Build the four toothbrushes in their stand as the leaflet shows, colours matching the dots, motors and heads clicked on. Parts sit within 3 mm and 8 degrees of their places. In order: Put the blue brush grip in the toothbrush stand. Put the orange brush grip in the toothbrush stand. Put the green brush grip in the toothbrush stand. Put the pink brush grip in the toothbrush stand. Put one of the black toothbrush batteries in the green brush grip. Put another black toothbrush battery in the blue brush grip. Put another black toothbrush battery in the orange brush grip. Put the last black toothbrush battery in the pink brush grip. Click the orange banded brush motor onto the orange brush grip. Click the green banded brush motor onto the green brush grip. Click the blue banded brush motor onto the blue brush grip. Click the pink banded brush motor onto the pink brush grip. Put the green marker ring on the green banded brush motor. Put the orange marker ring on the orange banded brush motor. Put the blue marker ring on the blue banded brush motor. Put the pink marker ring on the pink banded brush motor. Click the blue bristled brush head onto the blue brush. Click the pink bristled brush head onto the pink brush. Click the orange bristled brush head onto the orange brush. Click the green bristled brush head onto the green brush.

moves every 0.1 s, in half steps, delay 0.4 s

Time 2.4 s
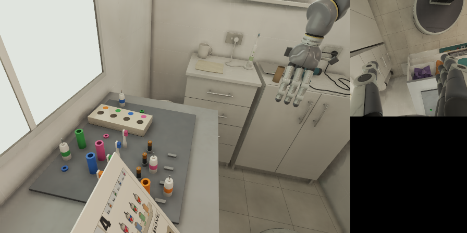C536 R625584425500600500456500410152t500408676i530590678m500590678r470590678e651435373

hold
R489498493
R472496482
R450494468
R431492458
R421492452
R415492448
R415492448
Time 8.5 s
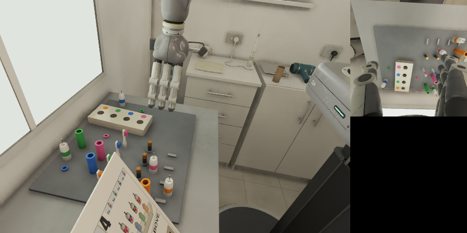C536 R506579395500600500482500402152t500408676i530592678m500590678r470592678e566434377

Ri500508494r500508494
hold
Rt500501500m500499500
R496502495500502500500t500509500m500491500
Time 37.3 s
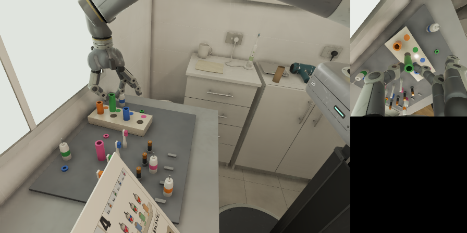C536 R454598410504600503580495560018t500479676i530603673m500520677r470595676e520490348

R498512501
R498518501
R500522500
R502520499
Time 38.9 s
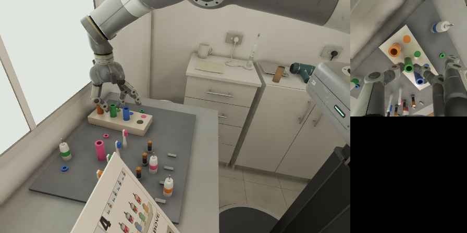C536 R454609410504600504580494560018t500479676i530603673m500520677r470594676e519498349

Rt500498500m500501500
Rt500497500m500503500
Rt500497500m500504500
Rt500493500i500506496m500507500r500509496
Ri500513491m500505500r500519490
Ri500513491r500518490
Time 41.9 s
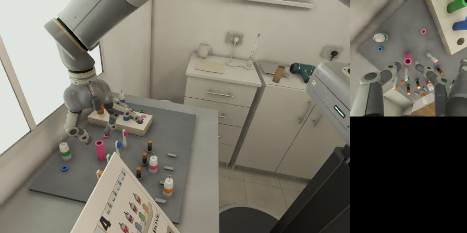C536 R456603361504600503577495564035t500470676i530625657m500528678r470625656e526484314

R500508500
R500516500
R501524502
R501528502
R500530500
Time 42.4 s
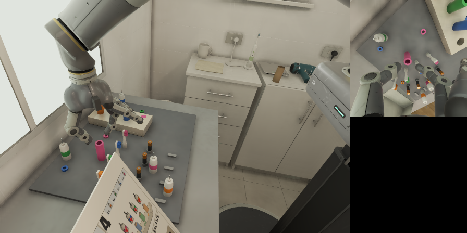C536 R456603361504600503577495564035t500470676i530625657m500528678r470625656e526484314

R500526500
R500518500
R500512500
R500506500
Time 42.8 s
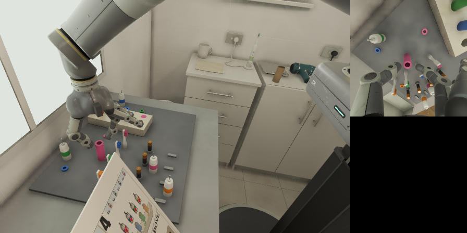C536 R456609361504600503577495564035t500470676i530625657m500528678r470625656e525488315

hold
hold
Rt500505500m500496500
hold
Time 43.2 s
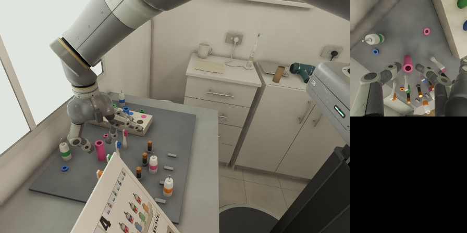C536 R456612361504600503577495564035t500470676i530625657m500528678r470625656e524490315

Rt500506500m500496500
Rt500505500m500496500
Rt500505500m500496500
Rt500505500m500496500
Rt500501500m500499500
Rt500504498i500498502m500494498r500498502
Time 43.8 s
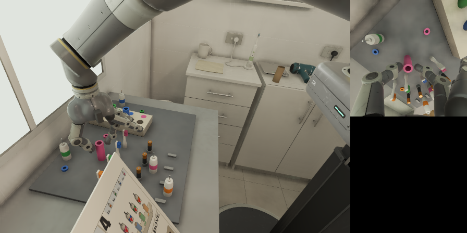C536 R456612361504600503577495564027t500474676i530625657m500524678r470625656e524490315

Rt500507497i500493506m500489496r500493506
Rt500510496m500485494
R500496500t500509497i500492506m500486495r500492506
R501480502t500509497i500492506m500486495r500492506
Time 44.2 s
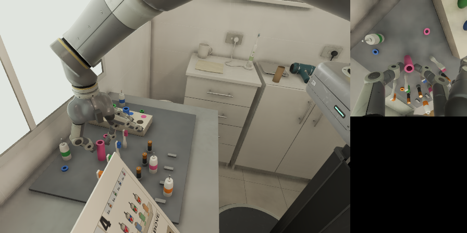C536 R456612361504600503577495564022t500477676i530625657m500523678r470625656e524490315

R502458504i500492506r500492506
R508436514i500492505r500492505
R517422528500498500500i500492505r500492505
R531424550500496500500i500492505r500492505
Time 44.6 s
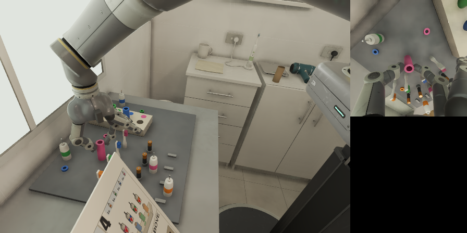C536 R456612361504600503577495564020t500478675i530617663m500521677r470617663e525488315

R542438569500496500500i500492505r500492505
R549458583499496498500i500492505r500492505
R552476591499494498500i500494503r500492504
R553492592501494497500
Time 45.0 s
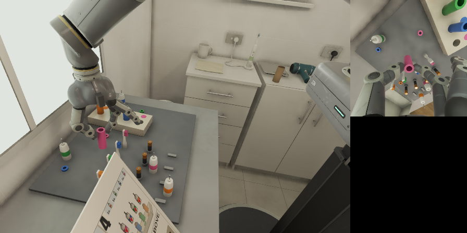C536 R458599364504600503577495564019t500478675i530608669m500521677r470608669e527480316

R554504590502494499500e496490544
R551520584500494500500i500498501r500497501e492500545
R545530574
R529536549
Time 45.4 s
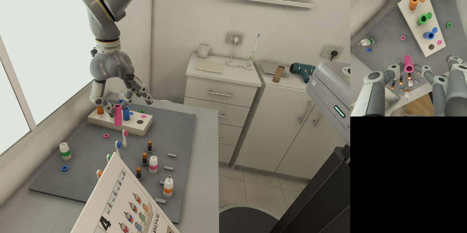C536 R470589384503600503574495567019t500478675i530598675m500521677r470598675e529468326

R513536523502498499500
R502526505
R500514500
R501506502
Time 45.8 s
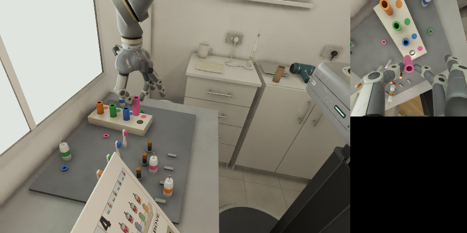C536 R480593400503600503572495570019t500478675i530597676m500521677r470595676e528468334

hold
hold
hold
R501506497502500499500
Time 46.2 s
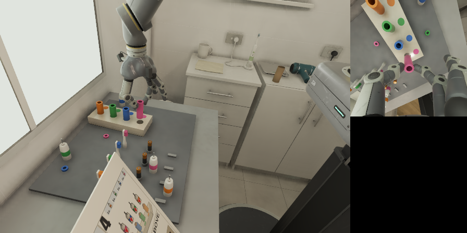C536 R481599403504600504571495570019t500478675i530596676m500521677r470594676e526471336

R498514496505500498500
R498520496
R498520496
R501518502
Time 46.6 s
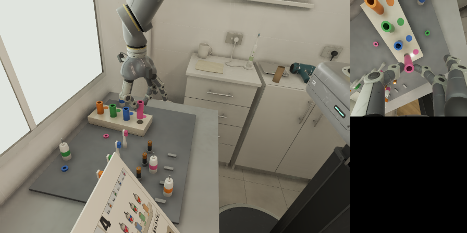C536 R482600403504600504571494570019t500478675i530596676m500521677r470594676e526472336

R501514502
R500514500
R499516498
R500518500
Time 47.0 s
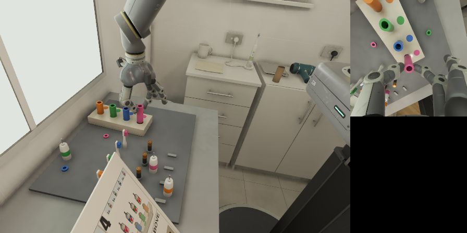C536 R481603402505600506571492570019t500478675i530596676m500521677r470594676e525474335

R500518500
R500514500
R500508500
hold
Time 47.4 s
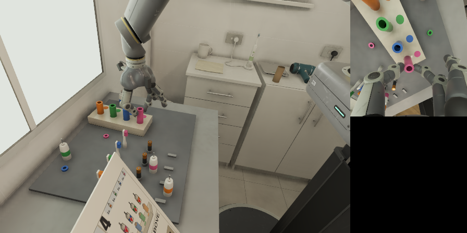C536 R481607403505600506571492570019t500478675i530596676m500521677r470594676e524477336

hold
Rt500507498i500499500m500490497
Rt500502499m500496499
Rt500499500i500501500m500501500
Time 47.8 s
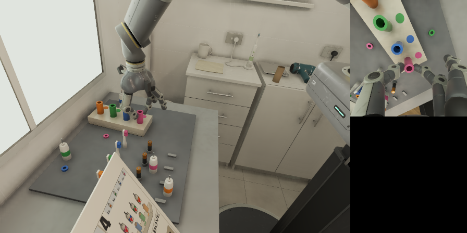C536 R481610402505600506571492570019t500478675i530596676m500521677r470594676e523479336

Rt500498500i500501500m500502500
Rt500497500m500503500
Rt500496500m500504500
Rt500493500i500514492m500506500r500514492
Ri500521487m500504500r500520489
Ri500520487r500522487
Ri500514490r500514490
R500496500i500510492r500512491
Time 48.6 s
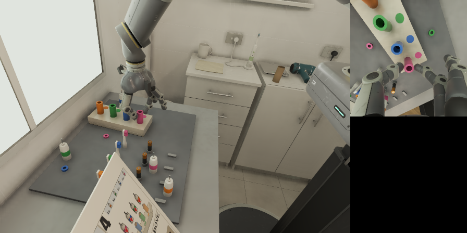C536 R481610402505600506571492570029t500474676i530598675m500526678r470596675e524479336

R499480498i500507494
R502464495r500506495
R506456475500496500500
R513462450500492500500
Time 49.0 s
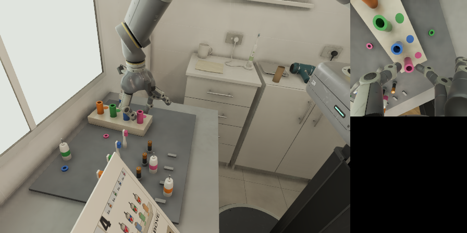C536 R481609402505600506571492570035t500470676i530620661m500528678r470618662e524478336

R517474422500488500500i500501499r500504496
R524490403499484498500r500505496
R527504394499482498500
R525512394499482498500
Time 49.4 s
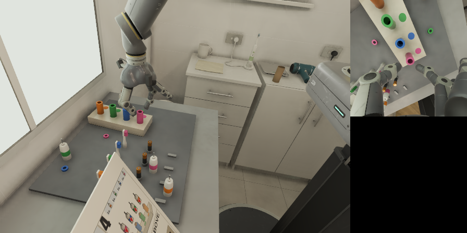C536 R482602399504600506569492572035t500469676i530624658m500528678r470621660e526473333

R523518400497484499500r500501499
R522520409497486499500
R519518430499488498500
R512514453500492500500
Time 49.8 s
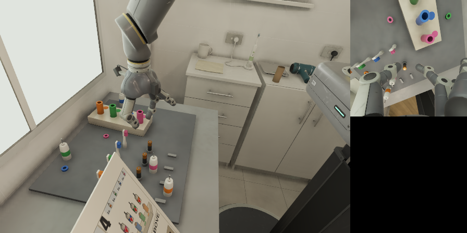C536 R487601377504600507560493580036t500469676i530625657m500528678r470624657e532465321

R505514478
R502512495
hold
R500502500
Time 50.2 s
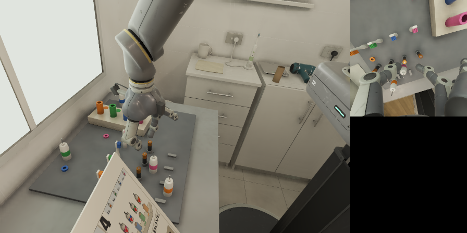C536 R491605359503600507551493586036t500469676i530625657m500528678r470625657e538462310

R500500500500498500500
hold
Rt500504500m500497500
R500508500t500505500m500496500
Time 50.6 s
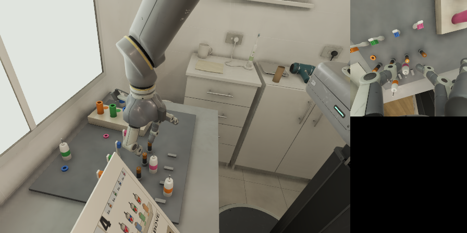C536 R492606358503600506551493586036t500469676i530625657m500528678r470625657e537463309

R499516498
R499524498t500502500
R500528500t500506498i500495504m500491497r500496503
R500528500t500502500i500500501m500498500r500499500
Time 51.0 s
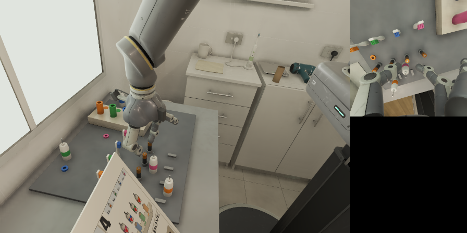C536 R492607358503600506550493586031t500472676i530625657m500526678r470625657e537463310

R501524502t500505499i500496503m500493499r500496503
R500518500t500498501i500503498m500503502r500503498
R500512500
R500506500
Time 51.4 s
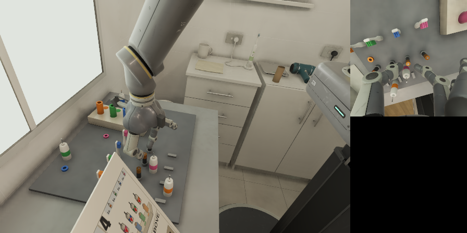C536 R492612358503600506550493586022t500475675i530623658m500521676r470623659e535466310

hold
Rm500501500
hold
Rt500504500m500496500
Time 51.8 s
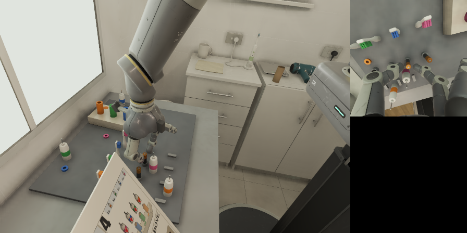C536 R492616358503600506550493586023t500476675i530625657m500522678r470625657e533469311

Rt500505500m500495500
hold
Rt500505500m500495500
Rt500505500m500495500
Rm500495500
Rt500502500m500499500
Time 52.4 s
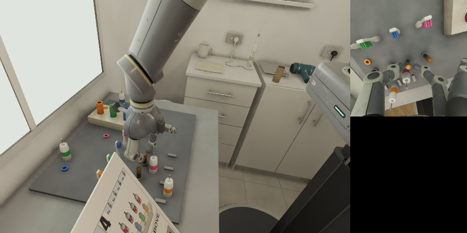C536 R491616358503600506550493586018t500478676i530625657m500520678r470624657e533469311

Rt500503499i500499501m500495498r500499500
Rt500506497i500495504m500489495r500496503
Rt500509496i500491508m500485493r500492506
R500496500m500486494r500492506
R500482500t500509497i500492506m500486495r500494504
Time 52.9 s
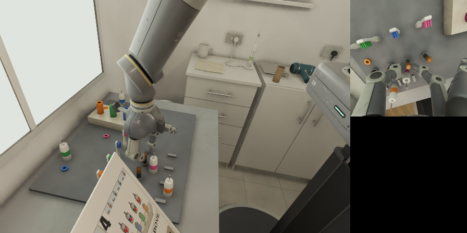C536 R491616358503600506550493586011t500482676i530625657m500516679r470624658e533469311

R501464502i500492506r500498502e515480489
R498446505500498500500i500492506r500501500
R491434513499494498500i500492505r500502499
R477434532499486498500
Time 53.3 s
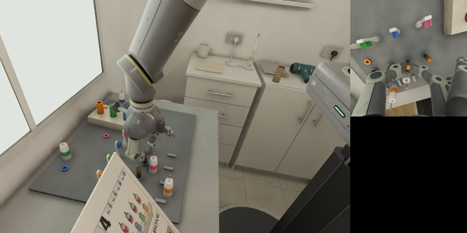C536 R491616358503600506550493586009t500483675i530618663m500515677r470612667e533469311

R460442553500478500500i500498501
R450454569500472500500i500496502
R445464578499468498500i500495503
R441472579500466500500
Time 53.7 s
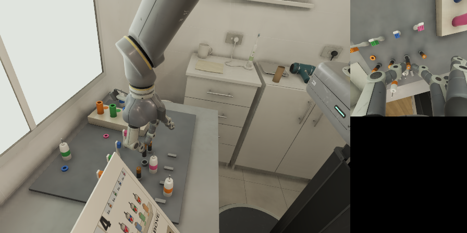C536 R491605359503600506548493587009t500483675i530609669m500515678r470609670e537462310

R441478579500466500500i500496502
R443484578500466500500
R444488580501466502500
R441490579501466502500i500498501r500499500
